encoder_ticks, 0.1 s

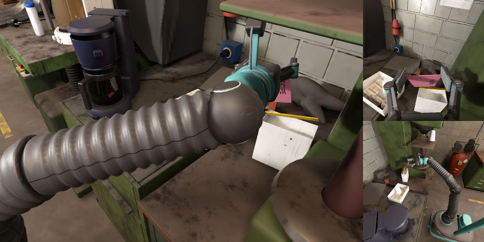R joints 35 10 67 72 57 98, 669 -197 1089, 94 31 -13, 34 -91 22, 75. Torso joints 129. Camera 236 -411 1306, 52 58 -62, 74 -67 -1
2442,2159,2810,2862,2692,3167,75,129

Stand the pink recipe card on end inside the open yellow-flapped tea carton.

2443,2208,2731,2791,2672,3319,69,129
